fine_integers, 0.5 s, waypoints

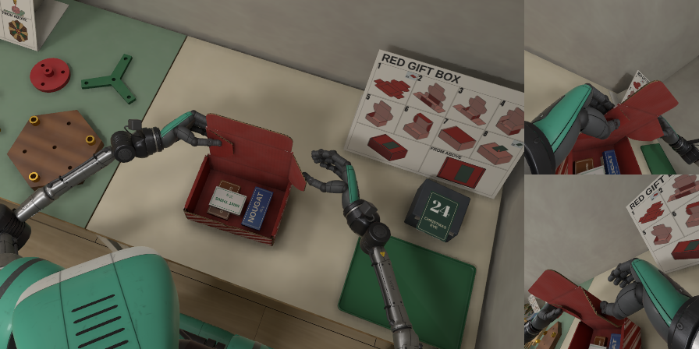R 586 -188 182, 12 98 -18, 99 -11 2, 43, tips 15 18 124, 21 76 126, 4 76 125, -12 77 122, -27 79 109. L 577 42 186, 2 -99 -16, -100 -2 1, 2, tips 15 -34 124, 21 -50 123, 3 -50 126, -12 -52 121, -27 -56 109. Base. Camera 91 -219 1226, 38 12 -92, 34 -94 2
58647,-18774,18192,-14294,-12931,-12062,4318,1535,1778,12427,2088,7607,12555,373,7586,12486,-1246,7667,12181,-2737,7888,10905,57661,4221,18608,13538,-13085,11322,186,1545,-3360,12368,2068,-5048,12329,332,-5044,12597,-1163,-5202,12053,-2697,-5567,10903,0,0,0

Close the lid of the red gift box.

56771,-14225,18174,-14294,-12930,-12068,4358,1498,1699,12428,2110,7651,12567,376,7591,12482,-1244,7684,12184,-2708,7844,10882,57637,4077,18051,13640,-13056,11224,0,1509,-5907,11357,2015,-4079,11875,575,-3535,11706,-1207,-5087,11973,-2694,-5627,10903,-1,2,0
